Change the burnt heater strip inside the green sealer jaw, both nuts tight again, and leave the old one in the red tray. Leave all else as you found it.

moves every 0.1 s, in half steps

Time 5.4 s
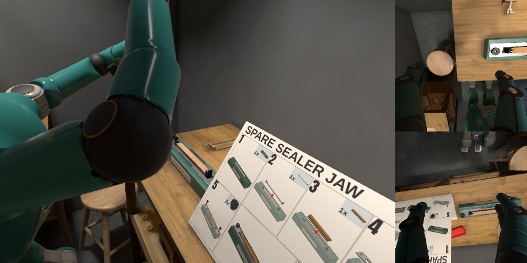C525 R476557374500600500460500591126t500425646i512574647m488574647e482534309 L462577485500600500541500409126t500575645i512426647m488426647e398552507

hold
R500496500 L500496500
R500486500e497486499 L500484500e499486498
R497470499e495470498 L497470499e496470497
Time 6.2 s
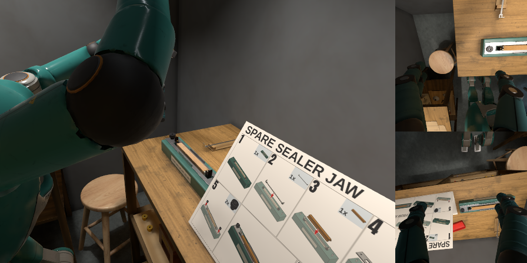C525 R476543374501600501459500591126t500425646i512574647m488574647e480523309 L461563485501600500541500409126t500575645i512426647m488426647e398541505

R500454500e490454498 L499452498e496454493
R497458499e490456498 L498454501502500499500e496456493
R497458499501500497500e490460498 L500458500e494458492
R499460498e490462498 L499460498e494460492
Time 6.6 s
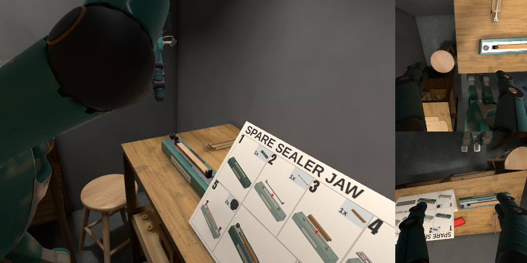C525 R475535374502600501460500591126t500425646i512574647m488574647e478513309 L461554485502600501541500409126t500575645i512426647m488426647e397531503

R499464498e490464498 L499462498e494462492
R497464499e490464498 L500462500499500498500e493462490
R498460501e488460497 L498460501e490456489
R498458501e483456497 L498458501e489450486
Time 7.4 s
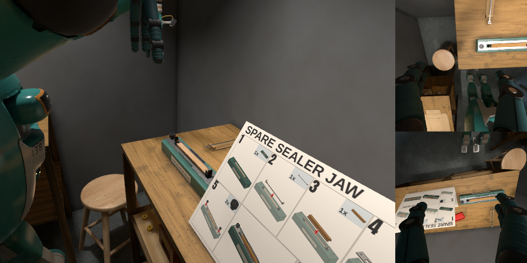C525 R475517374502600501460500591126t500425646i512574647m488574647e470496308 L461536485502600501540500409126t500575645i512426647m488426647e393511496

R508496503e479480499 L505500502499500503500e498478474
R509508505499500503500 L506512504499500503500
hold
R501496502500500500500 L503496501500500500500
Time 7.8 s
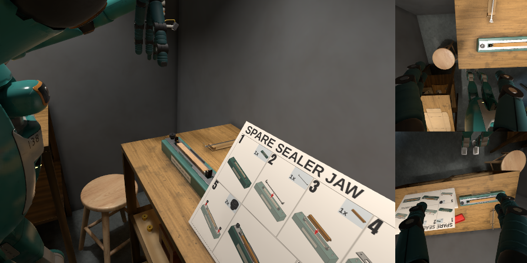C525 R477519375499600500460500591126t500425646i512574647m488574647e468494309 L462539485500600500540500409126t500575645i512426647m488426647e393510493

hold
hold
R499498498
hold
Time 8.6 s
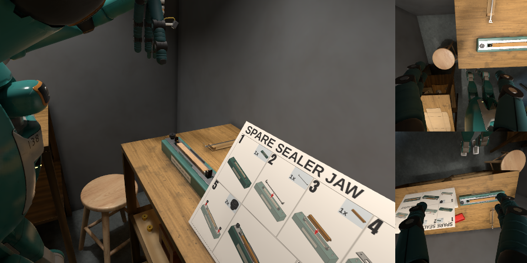C525 R476518374500600500460500591126t500425646i512574647m488574647e468494309 L462538485500600500541500409126t500575645i512426647m488426647e393509493

B502500499
B510497497
B524494492
B539490487
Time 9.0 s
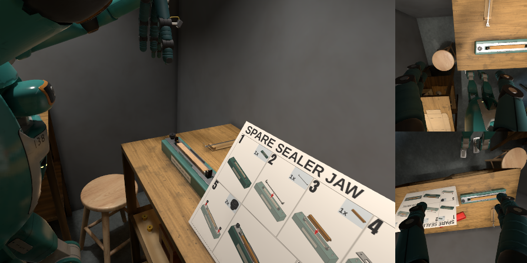C525 R482517373500600500461500592126t500425646i512574647m488574647e472494308 L469537484501600500539500408126t500575645i512426647m488426647e399509493

B550487484
B555485483
B555486483
B549487484
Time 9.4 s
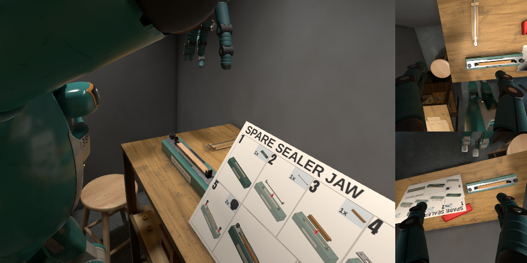C525 R505518372500600500465500594126t500425646i512574647m488574647e492494307 L497538483500600500535500406126t500575645i512426647m488426647e429509495

B538490487
B525494491
B510498496
hold
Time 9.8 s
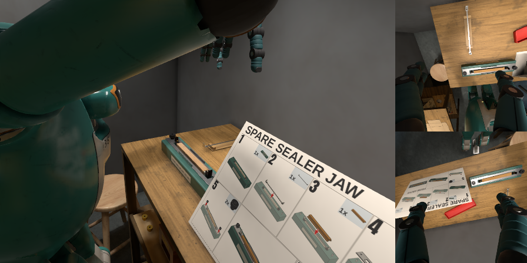C525 R518518370499600500468500595126t500425646i512574647m488574647e502494305 L513538481499600500532500405126t500575645i512426647m488426647e445509495

hold
hold
hold
hold
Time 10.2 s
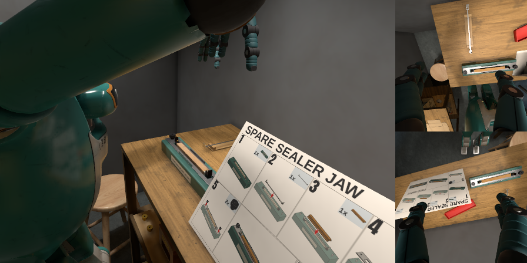C525 R516518370500600500468500595126t500425646i512574647m488574647e502494305 L511538481500600500532500405126t500575645i512426647m488426647e444509495

hold
hold
hold
hold
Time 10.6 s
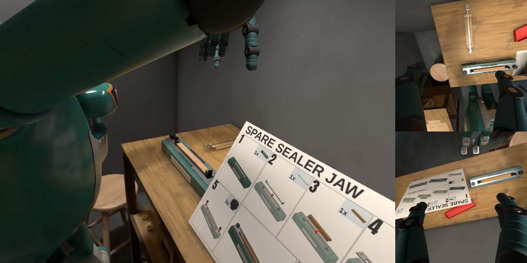C525 R516518370500600500468500595126t500425646i512574647m488574647e502494305 L511538481500600500532500405126t500575645i512426647m488426647e444509495

R497510512500510500500t500504500i500496500m500496500e497492504 L491512500500514500500t500496500i500504500m500504500e487498511
R492520529500522500500t500512500i500488500m500488500e493480508 L478524500500534500500t500488500i500512500m500512500e469496524
R484532550500536500500e490472520 L459542502500558500500t500488500i500512500m500512500e448492534
R479546566500550500500i500496500m500496500e498480537 L443560501500578500500t500490500i500511500m500511500e433496541
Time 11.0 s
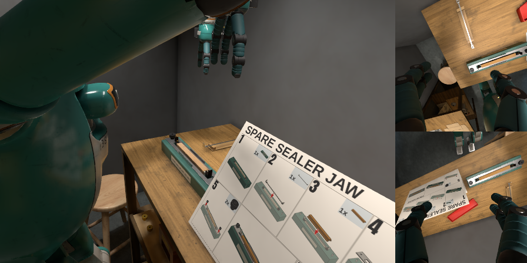C525 R514523378500600500488500599109t500436646i512563647m488563647e501490308 L505545481500600500500500400109t500564646i512437647m488437647e438508500

R476554578500558500500t500508502i500495501m500495501e505492551 L434574501500590500500t500493500i500511500m500511500e429512546
R474564584500562500500t500498500i500498500m500498500 L430586498498598501500t500494500i500511500m500511500
R475562586502564499500t500500499 L430584498498600501500t500494500i500511500m500511500
R475560586502564499500t500500499i500501499m500501499 L429576497500598500500t500494500i500511500m500511500
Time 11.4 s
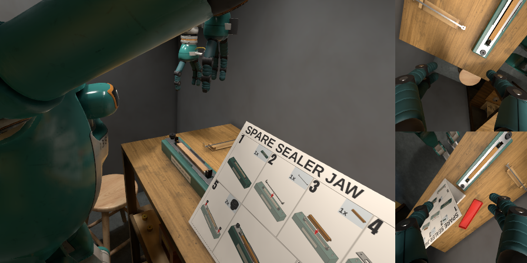C525 R509536396500600500534500594106t500437646i512560647m488560647e502490320 L490563481500600500434500425090t500556646i512450647m488450647e423513509

R472562585500564500500t500517501i500488501m500488501 L430576494500600500500t500493500i500511500m500511500
R472564585500564500500t500501500i500500499m500500499 L432574493498600501500t500492500i500511500m500511500
R476564583502562499500t500513501i500490501m500490501 L436572496499594503500t500491500i500511500m500511500
R476566578502560499500t500492499i500505499m500505499 L441566498500586500500t500491500i500512500m500512500
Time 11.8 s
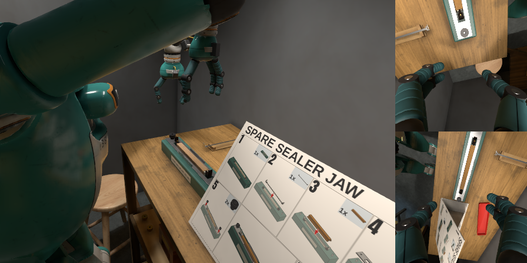C525 R503551414500600499573501568091t500447647i512555647m488555647e503493338 L475579480500600501401500488068t500548646i512462647m488462647e410518514

R479570566502550499500t500494499 L454550498500566500500t500491500i500511500m500511500
R482576553502538499500 L470532497498544501500t500492500i500505500m500505500
R491586536502522499500 L486516498498522501500t500490500i500505500m500505500
R495596518500508500500 Lt500488500
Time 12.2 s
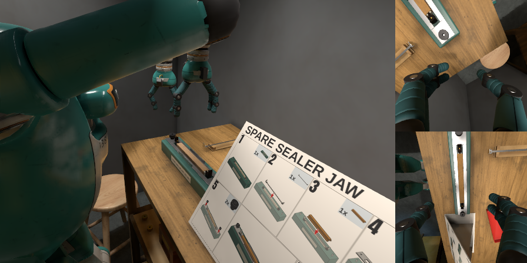C525 R500568424500600499587500549103t500439646i512559647m488559647e503500350 L469585480500600500401500516050t500537646i512470647m488470647e404520516

R496598511500502500500 Lt500496499i500505499m500505499
R495596509e506546517 Lt500484496i500514497m500514497
R495594509502500499500e503542516 Lt500495499i500503499m500503499
R495588507 Lt500498500i500497500m500497500
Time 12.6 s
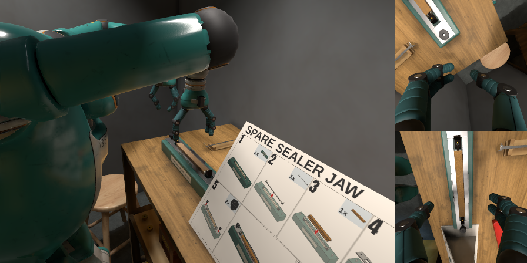C525 R499589426500600499588500548103t500439646i512559647m488559647e504511354 L469585480500600500401500516030t500525644i512479645m488479645e404520515

R496568506
R500540504 L500500500t500503501i500495501m500495501
R499518503
hold
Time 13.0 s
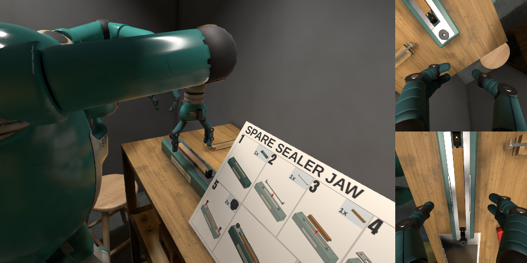C525 R498597427500600500587500548103t500439646i512559647m488559647e504517356 L469585480500600500401500516040t500529645i512472646m488472646e404520515

hold
hold
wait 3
R503510501
R504522500
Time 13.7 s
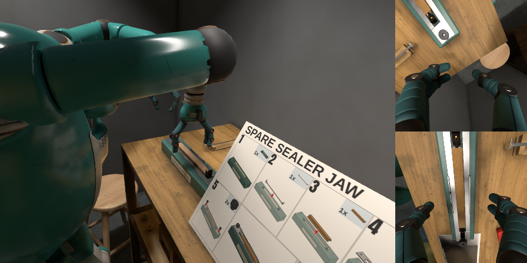C525 R499599427500600500587500548103t500439646i512559647m488559647e505517356 L469585480500600500401500516040t500529645i512472647m488472647e404520515

R504538500
R503550501
R500556500
R500552500e498526510
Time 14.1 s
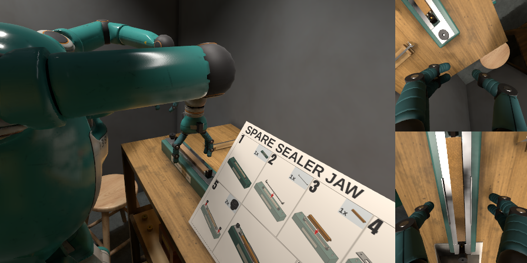C525 R499609427500600500588500548103t500439646i512559647m488559647e505524358 L469585480500600500401500516040t500529645i512472647m488472647e404520515

R498538501
R498526501
R499512498
hold
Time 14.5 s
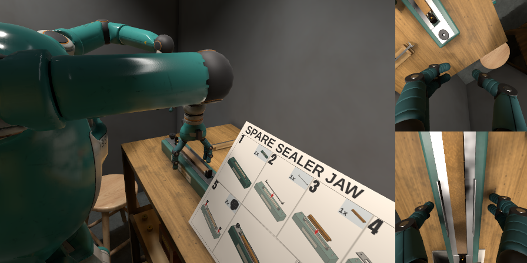C525 R499614427500600500587500548103t500439646i512559647m488559647e504527359 L469585480500600500401500516040t500529645i512472647m488472647e404520515

R500500500
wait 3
Rt500509500i500492500m500492500
Rt500513500i500488500m500488500
Ri500488500m500488500
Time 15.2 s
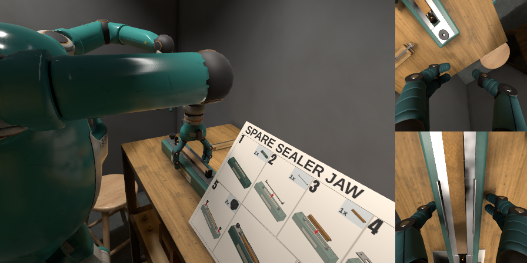C525 R499614427500600500587500548087t500448646i512552647m488552647e504527359 L469585480500600500401500516040t500529645i512472647m488472647e404520515

Rt500507500i500488500m500488500
Rt500494500i500495500m500495500
Rt500492500i500495500m500495500
Rt500503500i500496500m500496500
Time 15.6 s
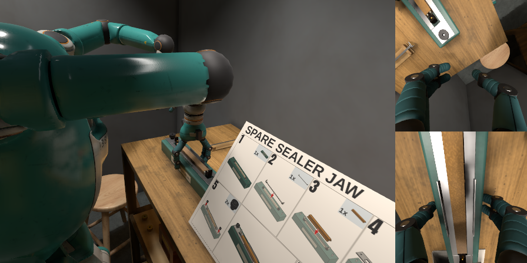C525 R499614427500600500587500548083t500444646i512544647m488544647e504527359 L469585480500600500401500516040t500529645i512472647m488472647e404520515

Rt500526498i500480498m500480498
Rt500543493i500470494m500470494
Rt500542491i500467493m500467493
Rt500543490i500465492m500465492
Rt500539492i500468493m500468493
Rt500536493i500470494m500470494
Rt500534494i500472494m500472494
R498498501t500532495i500473495m500473495
R497498504t500530495i500474495m500474495
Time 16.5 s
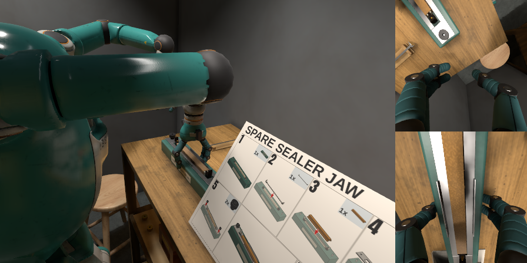C525 R499614427500600500587500548073t500451646i512541647m488541647e504527359 L469585480500600500401500516040t500529645i512472647m488472647e404520515

R495498512i500475496m500475496
R490498520t500529496
R483496528i500476496m500476496
R477496536
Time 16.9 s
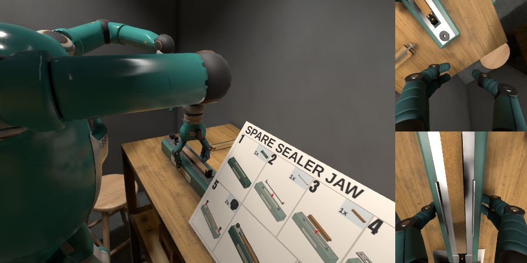C525 R499614428501600499588500548074t500450645i512541647m488541647e503527361 L470584479500600500401500516040t500529645i512472647m488472647e404520515

R476496538t500528496i500478496m500478496
R483496528t500528497i500479497
R487496520t500527497m500479497
R491498509
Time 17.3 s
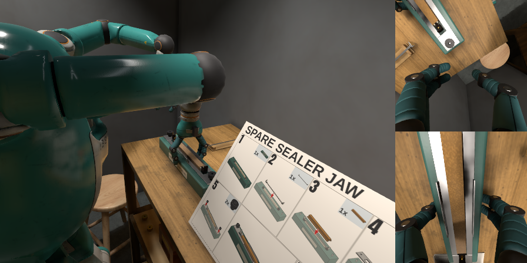C525 R496614433501600499588500548074t500450645i512541647m488541647e501528365 L469585480500600500401500516040t500529645i512472647m488472647e404520515

R494498505
R496498502
hold
R496498502
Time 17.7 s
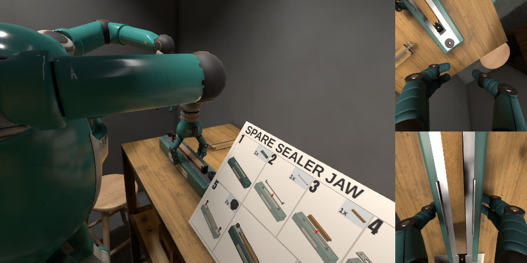C525 R496614433501600500588500548074t500450645i512541647m488541647e502528364 L469585480500600500401500516040t500529645i512472647m488472647e404520516

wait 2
Rt500514500i500489499m500489499
Rt500501500i500499500m500499500
Rt500498500i500501500m500501500
Rt500497500i500503500m500503500
Rt500496500i500503500m500503500
Rt500493500i500510500m500510500
Rt500492500i500514500m500514500
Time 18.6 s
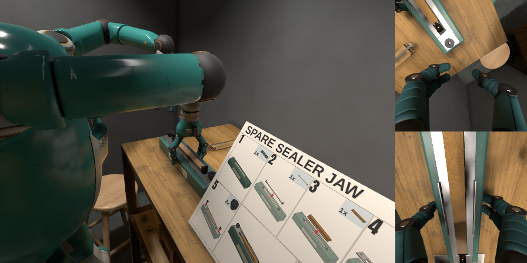C525 R496614433500600500587500548084t500445646i512546647m488546647e502528364 L469585480500600500401500516040t500529645i512472647m488472647e404520515

Rt500496500i500511500m500511500
Rt500499500
Rt500501500
Rt500501500
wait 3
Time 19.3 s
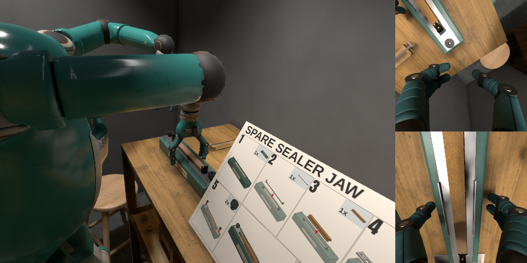C525 R496614433500600500587500548098t500442646i512557647m488557647e502528364 L469585480500600500401500516040t500529645i512472647m488472647e404520515

R500494500
R500484500
R500470500
R500458500
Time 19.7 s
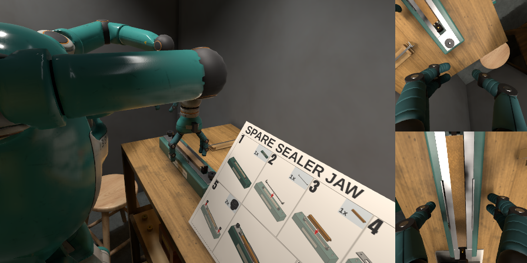C525 R496609433500600500587500548098t500442646i512557647m488557647e502526363 L469585480500600500401500516040t500529645i512472647m488472647e404520515

R503456501e500468496
R502466499
R502480499
hold
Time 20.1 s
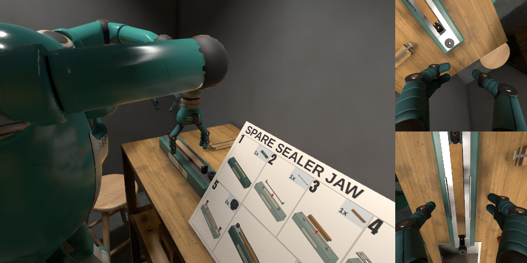C525 R496603433500600500587500549098t500442646i512557647m488557647e502521362 L469585480500600500401500516040t500529645i512472647m488472647e404520515

hold
R500500500
hold
R500494500t500508500i500493500m500493500
R500482500t500512500i500489500m500489500
R502470495500506500500i500489500m500489500
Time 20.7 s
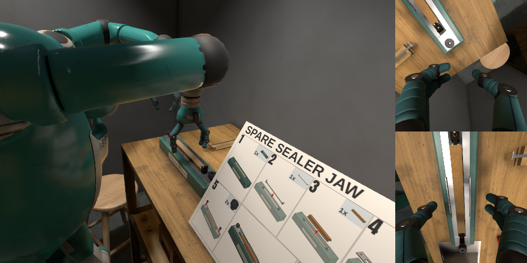C525 R496601433500600500587500548087t500448646i512552647m488552647e502520362 L469585480500600500401500516040t500529645i512472647m488472647e404520515

R507462488500520500500t500507500i500489500m500489500
R516466474500542500500t500504500i500489500m500489500
R525478459500564500500t500504500i500489500m500489500e514472460
R528490448500580500500t500506500i500488500m500488500e515472453 L505506493
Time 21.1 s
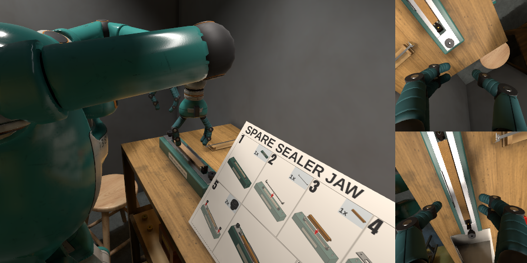C525 R499595427500600500598500521067t500455646i512539647m488539647e504515356 L469585480500600500401500516040t500529645i512472647m488472647e404520515

R533496444500588500500t500507500i500489500m500489500e515476448 L513516480
R534500441500592500500t500511500i500495500m500495500e515482448 L521528465
R533502444500592500500t500512500i500495500m500495500e511482450 L529538450
R533500444500592500500t500504499i500495499m500495499e509482454 L531536449
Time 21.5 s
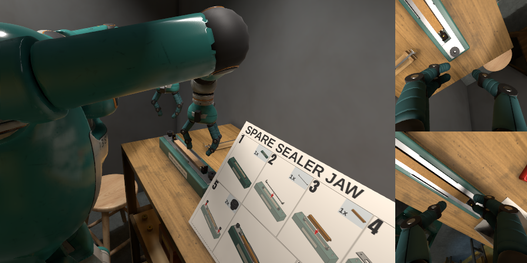C525 R506594415500600500589500455048t500466646i512530647m488530647e507510345 L474590473500600500401500516040t500529645i512472647m488472647e412524514

R533498444500594500500t500515496i500485496m500485496e506480453 L523526460
R531498445500592500500t500505499i500496499m500496499e504482454 L513514476
R530500448500586500500t500517496i500490497m500490497e503484456
R526502454498572501500t500496502i500507502m500507502e502488463 L502500499
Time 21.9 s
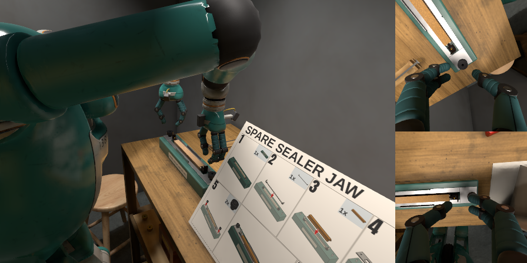C525 R513594403501600500541500409028t500476644i512521645m488521645e508506335 L477594467500600500401500515040t500529645i512472647m488472647e418528513

R519504466498552501500e503492474
R511502481500530500500e501494484 L500500500
R505500491500512500500
hold
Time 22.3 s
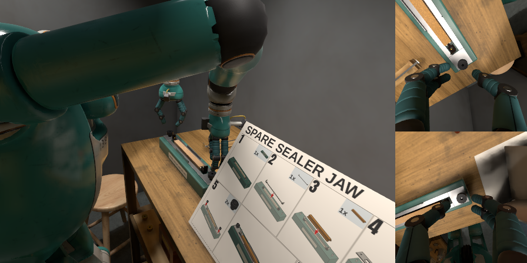C525 R516594398500600500516500401039t500471645i512527647m488527647e508505331 L477594467500600500401500515040t500529645i512472647m488472647e418528513

hold
hold
hold
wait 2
R496508502t500504499i500497499m500497499 L497504499500492500500t500497500i500502500m500502500
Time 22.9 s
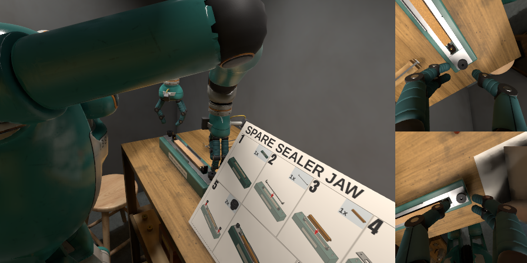C525 R516594398500600500516500401039t500471645i512528647m488528647e508505331 L477594467500600500401500516040t500529645i512472647m488472647e418528513

R494518501500498500500t500516496i500488497m500488497 L495512498500484500500t500484495i500512497m500512497
R492528497t500506499i500495499m500495499 L493522499500480500500t500496499i500503499m500503499
R492534497500498500500t500518494i500486496m500486496 L494530501500480500500t500483494i500514496m500514496
R495536498t500494503i500504502m500504502 L496534500500486500500t500506503i500497502m500497502
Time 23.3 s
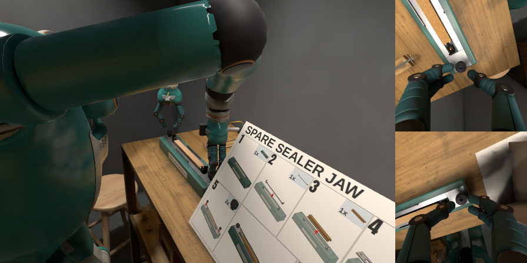C525 R514599398500600500517500401023t500481643i512520645m488520645e509508332 L476597467500600500400500504024t500520643i512479645m488479645e418530513

R500532500t500493503 L497534499
R500522500t500489504 L499528498
R500512500t500494501 L502518499
R500504500t500498500
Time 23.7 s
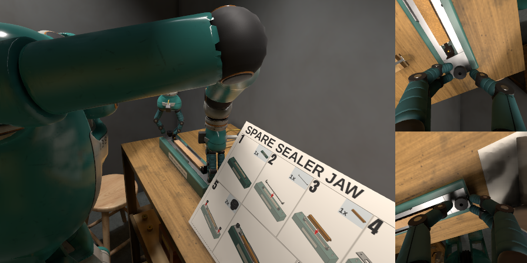C525 R514605398500600500518500402031t500475646i512524647m488524647e510511333 L476604466500600500400500500031t500525646i512476647m488476647e418533513

L500502500t500501500
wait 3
R500502500t500509500i500491500m500491500 L498502501t500491500i500509500m500509500
Rt500504499i500497499m500497499 Lt500495499i500504499m500504499
Rt500516494i500487496m500487496 Lt500483494i500513496m500513496
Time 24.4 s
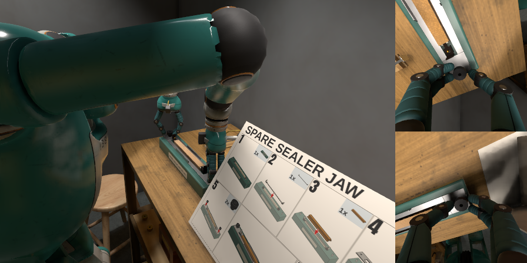C525 R514605398500600500518500402023t500480646i512520647m488520647e510511333 L475605467500600500400500500023t500521646i512481647m488480647e418533513

Rt500528486i500478491m500477491 Lt500494500i500506500m500501500
R500500500t500535479i500471487m500471487 L500500500t500497501i500503501
R500498500500496500500i500474488m500476489 L500500500500498500500t500493498i500505499m500508498
R500498500500482500500t500533480 L500502500501484502500t500478488i500516492m500520491
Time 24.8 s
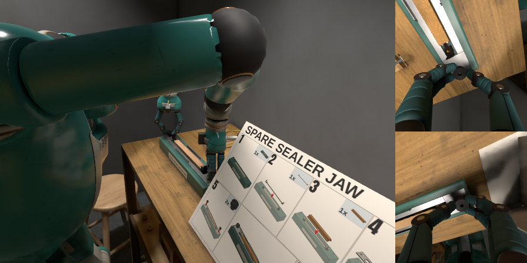C525 R514605398500600500519500402013t500484644i512515645m488513644e510511333 L475605467500600500400500499017t500517646i512484647m488481647e418533513

R500498500500464500500 L500502500501464502500t500471482i500523488m500526488
R499498498500440500500e500502496 L500500500500440500500t500478488i500517492m500520492
R499498498500418500500i500474488 L502498499502420499500t500474486i500520491m500523490
R501498497500402500500 L502498499502404499500t500472484i500522490m500526489
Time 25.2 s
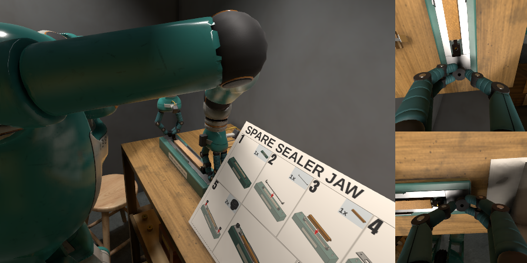C525 R514605398500600499549499413013t500484644i512515645m488513644e510512332 L475605466500600500406500467013t500515644i512486645m488483646e418534513

R501498497501392502500e502510490 L502500499500394500500t500469481i500525488m500528487
R501498497501388502500 L500498500500390500500t500467479i500526487m500529486
R501498497500388500500 L500498500500390500500e500498500
R499498498500388500500t500530482i500476488m500479490 L500500500500390500500t500468480
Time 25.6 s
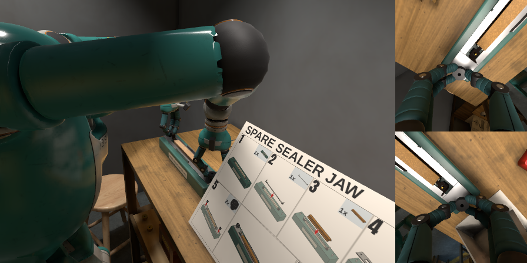C525 R514605398500600500599500485013t500484644i512515645m488513645e511515330 L476605466500600500465500406013t500514644i512486645m488483646e419535513

R499498498500388500500t500531482e502506495 L500500500500390500500
R499498498501388502500t500530483 L498498501500390500500
R499498498501386502500t500525487i500480491m500483493 L497498499500390500500
R501498497500386500500t500526487i500479491e502506495 L497500499500388500500
